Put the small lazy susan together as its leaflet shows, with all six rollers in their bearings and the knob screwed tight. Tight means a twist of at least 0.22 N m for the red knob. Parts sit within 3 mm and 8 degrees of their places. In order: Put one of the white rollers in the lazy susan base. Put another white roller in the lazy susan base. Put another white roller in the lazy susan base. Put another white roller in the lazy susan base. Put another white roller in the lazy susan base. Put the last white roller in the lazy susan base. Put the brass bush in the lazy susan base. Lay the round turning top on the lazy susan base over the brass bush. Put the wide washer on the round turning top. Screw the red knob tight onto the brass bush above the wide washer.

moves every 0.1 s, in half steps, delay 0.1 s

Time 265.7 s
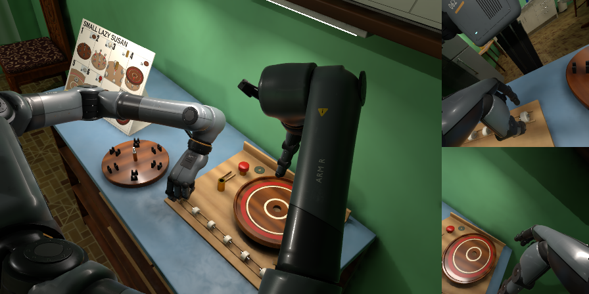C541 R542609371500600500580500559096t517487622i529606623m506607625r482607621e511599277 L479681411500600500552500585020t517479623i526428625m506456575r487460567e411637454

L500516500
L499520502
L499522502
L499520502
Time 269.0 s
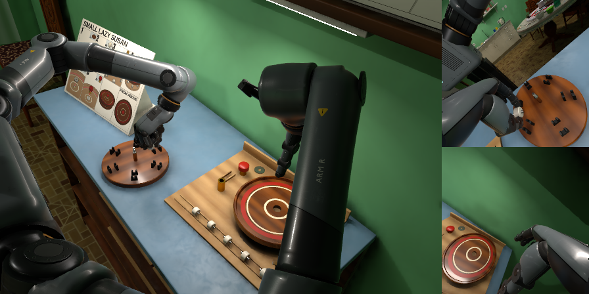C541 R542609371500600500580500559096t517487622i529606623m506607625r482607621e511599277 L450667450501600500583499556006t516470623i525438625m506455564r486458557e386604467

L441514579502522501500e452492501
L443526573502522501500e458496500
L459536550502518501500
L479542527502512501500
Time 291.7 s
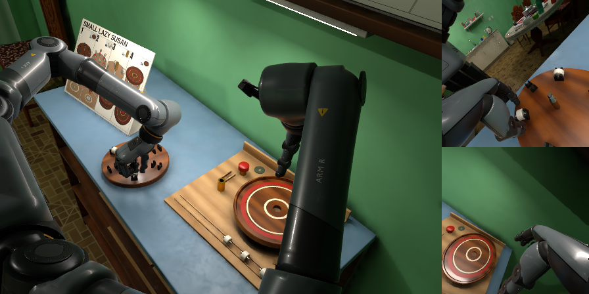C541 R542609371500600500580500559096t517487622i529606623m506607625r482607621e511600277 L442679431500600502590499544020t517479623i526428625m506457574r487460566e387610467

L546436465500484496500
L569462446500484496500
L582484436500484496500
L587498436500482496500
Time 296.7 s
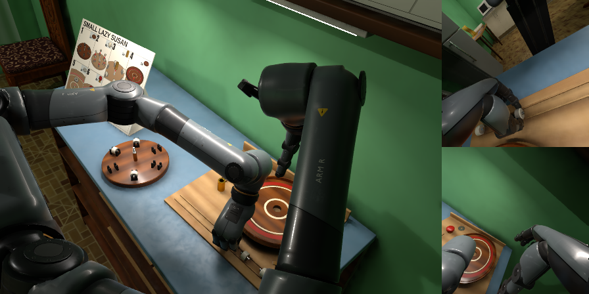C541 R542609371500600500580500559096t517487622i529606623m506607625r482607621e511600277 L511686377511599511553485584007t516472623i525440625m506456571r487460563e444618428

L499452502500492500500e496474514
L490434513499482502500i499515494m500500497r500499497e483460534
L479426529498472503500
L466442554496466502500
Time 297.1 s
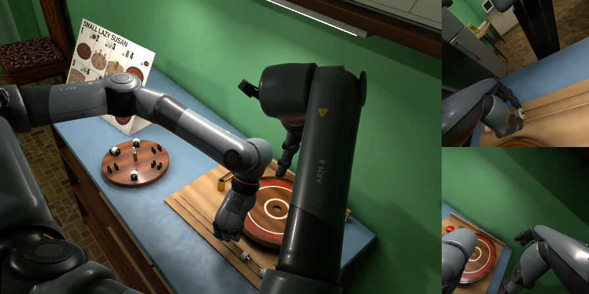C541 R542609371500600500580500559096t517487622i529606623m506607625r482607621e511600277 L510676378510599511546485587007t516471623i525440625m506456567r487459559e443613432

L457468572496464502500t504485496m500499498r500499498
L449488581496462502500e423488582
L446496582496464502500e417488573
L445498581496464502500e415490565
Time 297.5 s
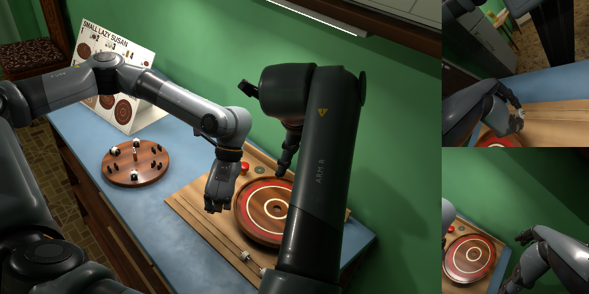C541 R542609371500600500580500559096t517487622i529606623m506607625r482607621e511600277 L500668395506599511518488598007t516472623i525440625m506455564r487458556e424608453

L447498580496464502500e414492555
L449498579496464502500e410492545
L447500578496464502500e408488537
Re500498500 L446500579494466501500e404488529
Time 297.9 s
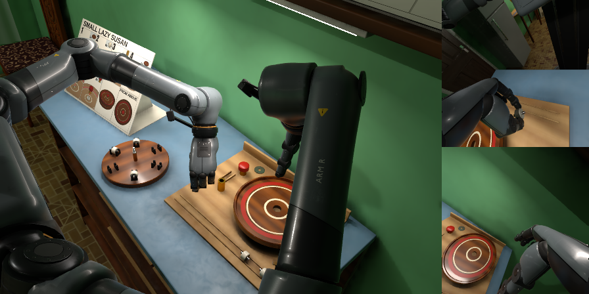C541 R542609371500600500580500559096t517487622i529606623m506607625r482607621e511600277 L488667412502600509491491599007t516472623i525440625m506455564r487458556e404605463

L446500582494466501500e405488523
L446500582497464501500e408486516
L445502581497464501500e410484508
L445500584496464500500e410478500
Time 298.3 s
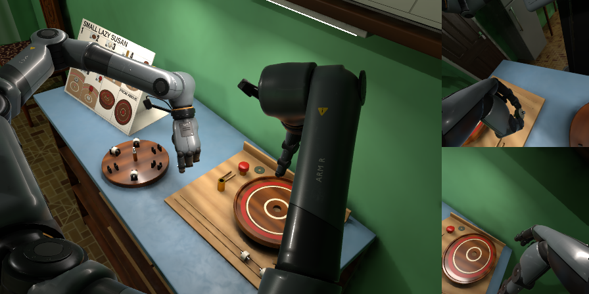C541 R542609371500600500580500559096t517487622i529606623m506607625r482607621e511599277 L478668427500600507468494595007t516472623i525440625m506455564r487458556e388603467

L445500584496464500500
L445498581497464501500
L442498582497464501500
L446506579496466500500
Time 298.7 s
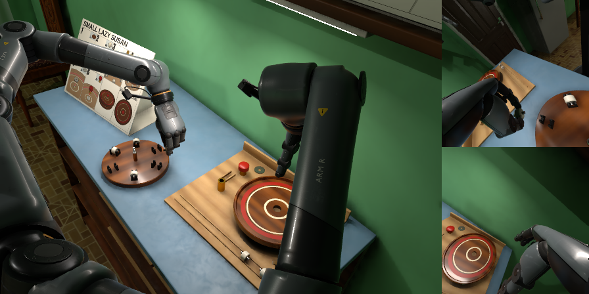C541 R542609371500600500580500559096t517487622i529606623m506607625r482607621e511599277 L466668445499600503443497582007t516472623i525440625m506455564r487458556e369599466

L451520575497466498500
L466538554498470499500
L480548532500478500500
L493540515500488500500t505485496m500500499r500499500
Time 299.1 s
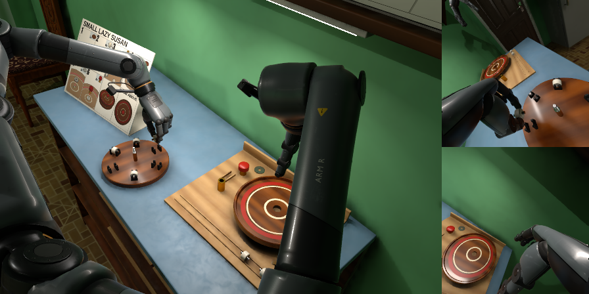C541 R542609371500600500580500559096t517487622i529606623m506607625r482607621e511599277 L456672461500600500424499565007t516472623i525440625m506455564r487458556e357597463

L500524504
L500510500
hold
hold
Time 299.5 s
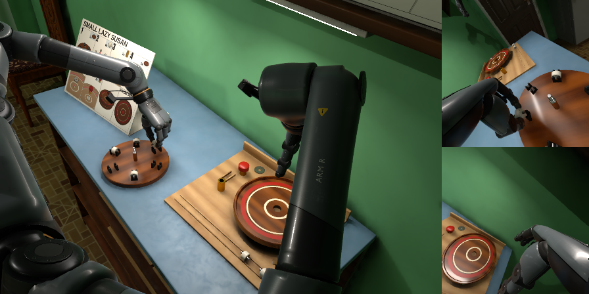C541 R542609371500600500580500559096t517487622i529606623m506607625r482607621e511599277 L455678463500600500421499561007t517472623i525440625m506455563r486457556e357598463

L501502498
L504504498
L503508499
L502514501
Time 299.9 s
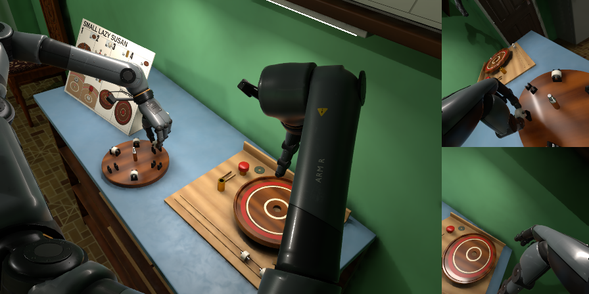C541 R542609371500600500580500559096t517487622i529606623m506607625r482607621e511599277 L455679462500600500421499561007t517472623i525440625m506455563r486457556e357599463

L500516500
L500516500
L500514500
L500512500
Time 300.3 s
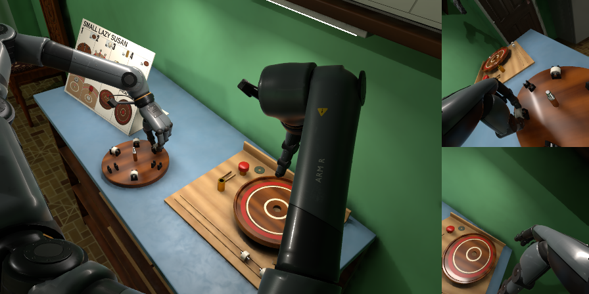C541 R542609371500600500580500559096t517487622i529606623m506607625r482607621e511599277 L455682463499600500421499561007t517472623i525440625m506455563r486457556e358600463

hold
hold
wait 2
Rm500493500r500499500
Rm500467495r502480501
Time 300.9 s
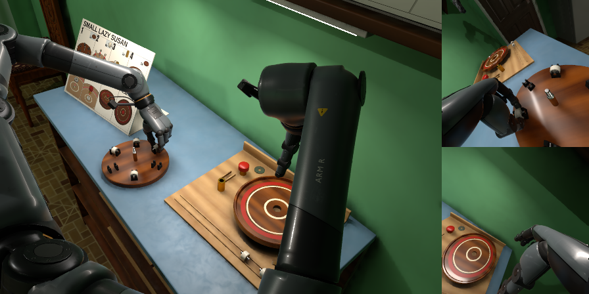C541 R542609371500600500580500559096t517487622i529606623m506605625r482607621e511599277 L455683463500600500421499561007t517472623i525440625m506455563r486457556e358600463

Rm500445474r504449488
Ri500499500m500449458r505438458
Rm500472461r503458448
Rr501485461
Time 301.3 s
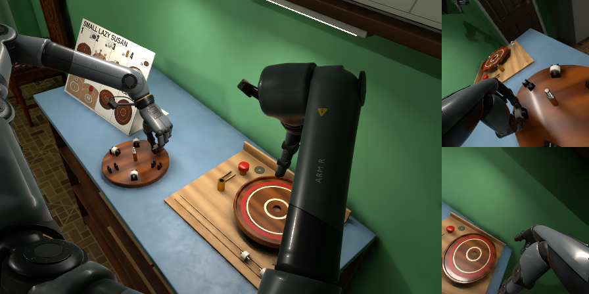C541 R542609371500600500580500559072t517487622i529605624m506548592r487545594e511599277 L455683463500600500421499561007t517472623i525440625m506455563r486457556e358600463

Rm500497492
Rm500500495r500500495
Rt500503501i499492502m500500496 Lt502488497i499511496
Rt500508502i499487502 Lt501496499i500504499
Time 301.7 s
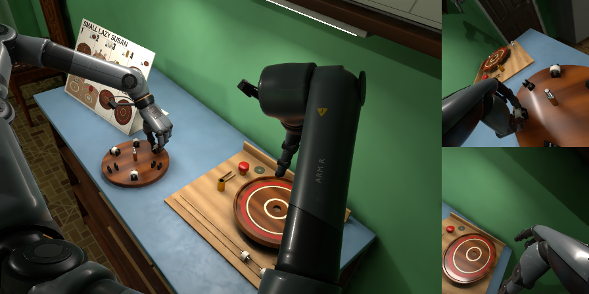C541 R542609371500600500580500559070t517487622i529605624m506544576r487540568e511599277 L455683463500600500421499561007t517472623i525440625m506455563r486457556e358600463

Rt500512502i499485501 Lt500501500i500499500
Rt500510501i499489500 Lt500501500i500499500
Rt500511500i499490500 Lt500502500i500498500
Rt500509500i499489500 Lt500502500i500498500
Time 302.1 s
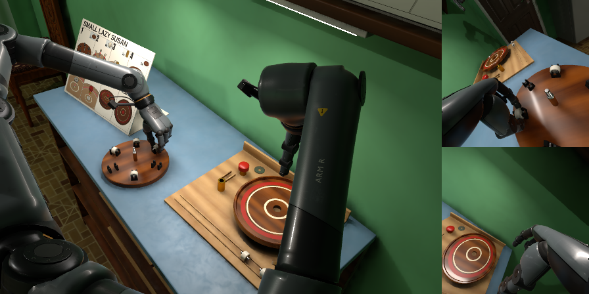C541 R542609371500600500580500559047t517501624i527586625m506544575r487540567e511599277 L455683463500600500421499561011t517474623i525438625m506455563r486457556e358600464

Rt500510500i499489500 Lt501506500i501493500m500500502r500501502
Rt500510500i499489500 Lt500506500i501491500m500500506r500501505
Rt500509500i500494500 Lt500503500r500501505
Rt500508500i500496500 Lm500500506r500501505
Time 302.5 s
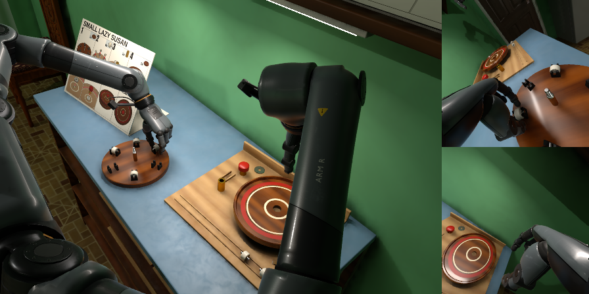C541 R542609371500600500580500559030t517512624i526574625m506544575r487540567e511599277 L455683463500600500421499561019t517479623i526431625m506456567r487458560e358600464

Rt500508500 Lm500500505r500501505
Rt500500499i500495499r500500499 Lm500501505r500501504
Rt501510498i499486497m500500497r500500497 Lr500501503
Rt500500499i500500499m500501500r500501500 Lm500500502
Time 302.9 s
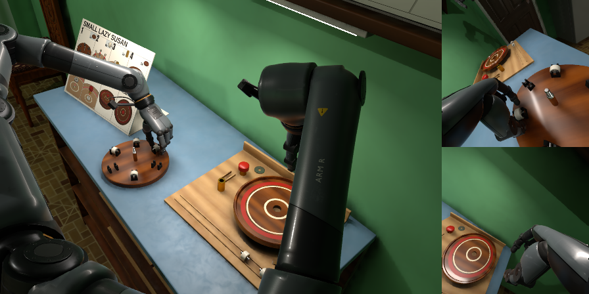C541 R542609371500600500580500559022t517518624i526569625m506544575r487540567e511599277 L455683463500600500421499561020t517479623i526429625m506456574r487459565e358600464

R498504499t499502501i500505501m500500501r500500501 L500496500
R496522495t499499501 L500478500500498500500
R493546489 L501456503500494500500
R489572479500502500500 L508434510500486500500e491470492
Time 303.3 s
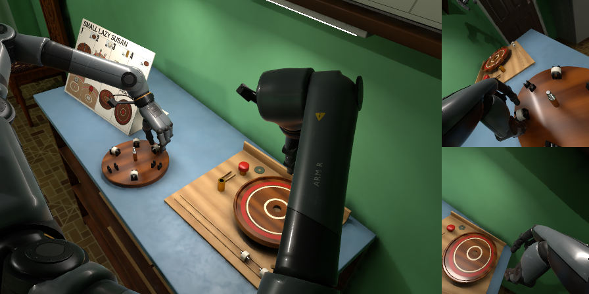C541 R542612371500600500580500559020t517521624i526571625m506544575r487540567e510600276 L455680463500600500420499560020t517479623i526429625m506456575r487460566e358600463

R484592473500506500500 L519420519500476500500
R483602471500506500500 L534420533500470500500
R482604472500506500500 L545430545500470500500
R482602472 L555436556500470500500
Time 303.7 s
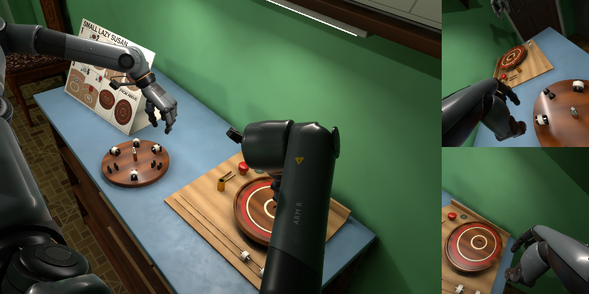C541 R538632365500600500583500556019t517521624i526571625m506544575r487540567e505601266 L461663468500600501411499545020t517479623i526429625m506456575r487460566e356594462

R485600472502504501500 L558442558500468500500
R482602472502506501500 L561444557500468500500
R481606474500506500500 L559446553500470500500
R485606479500506500500 L547456546501478498500
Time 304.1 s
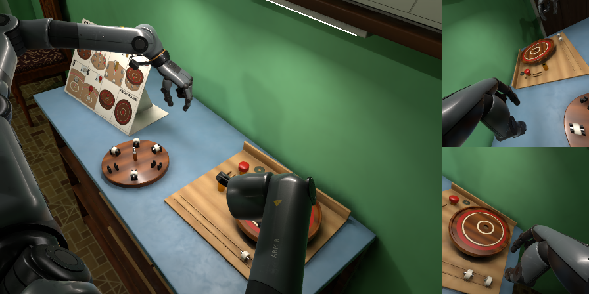C541 R534655359500600500585500553019t517521624i526571625m506544575r487540567e498600258 L473651480499600500403499523020t517479623i526429625m506456575r487460566e364595464

R492604483499506502500 L535468538501486498500
R495586490 L518484521e522492502
R497568493500502500500 L506496506e507492500
R498546496
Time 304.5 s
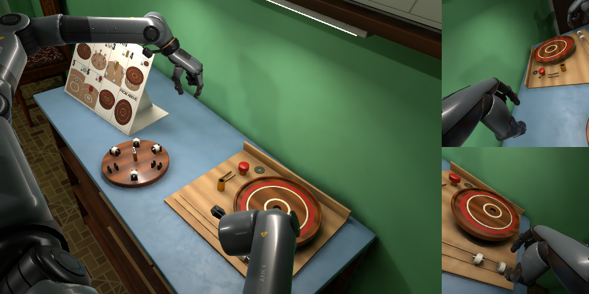C541 R533675356499600500586501551019t517521624i526571625m506544575r487540567e498605257 L480645487499600499401499514020t517479623i526428625m506456575r487460566e372594465

R498526499
R500514500
hold
L500500500
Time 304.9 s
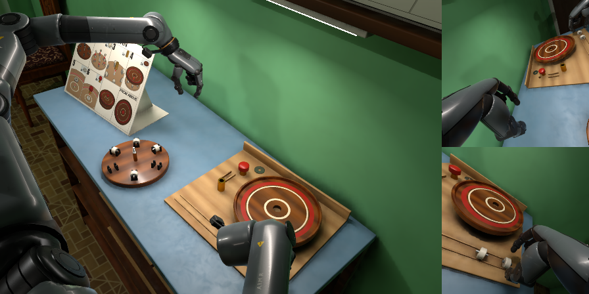C541 R532681356500600500586500550019t517521624i526571625m506544575r487540567e499609257 L480645487500600500401500514020t517479623i526428625m506456575r487460566e371594465

hold
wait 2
R500504500500502500500
R500510500
R498516499500502500500
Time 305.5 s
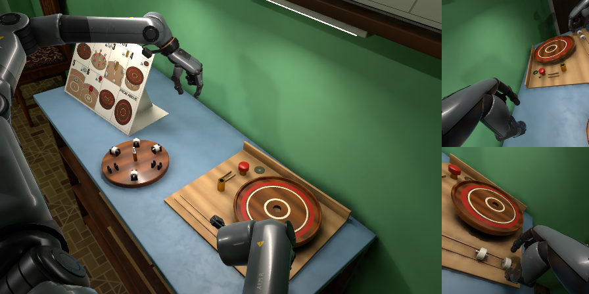C541 R532681356500600500587500550019t517521624i526571625m506544575r487540567e499609257 L480645487500600500401500514020t517479623i526428625m506456575r487460566e371594465

R501518498
R500520500
R497518501
R498512499
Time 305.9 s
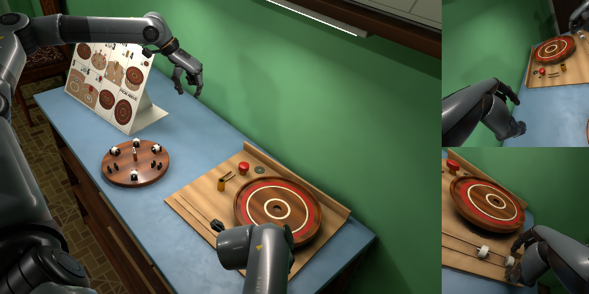C541 R532685356500600500587500549019t517521624i526571625m506544575r487540567e499611258 L480645487500600500401500514020t517479623i526428625m506456575r487460566e371594465

hold
hold
hold
Rt500507500i499494500
hold
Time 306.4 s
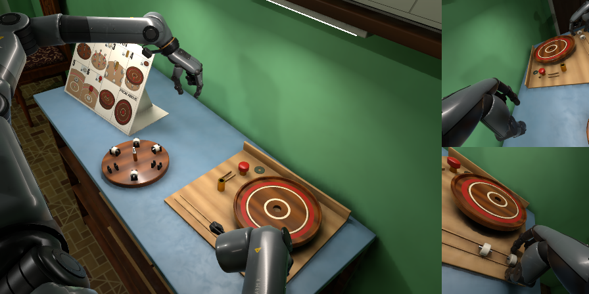C541 R532686355500600500587500549019t517521624i526571625m506544575r487540567e499612258 L480645487500600500401500514020t517479623i526428625m506456575r487460566e371594465

Rt500506500i499494500
Rt500505500i499493500
Rt500505500i499494500
Rt500501499i500497499
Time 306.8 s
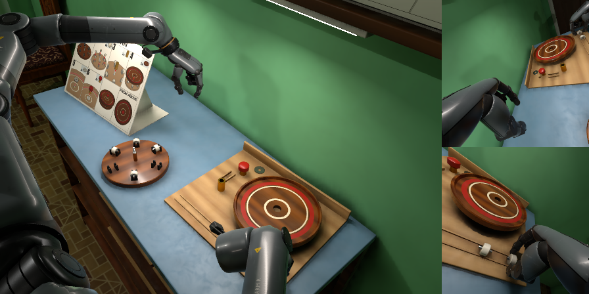C541 R532686355500600500587500549009t517528624i525564626m506544575r487540567e499612258 L480645487500600500401500514020t517479623i526428625m506456575r487460566e371594465

Rt501506498i499493497m500500499r500500499
Rt502512496i499487495m500500497r500500497
Rt502517495i499485494
Rm500500497r500500497
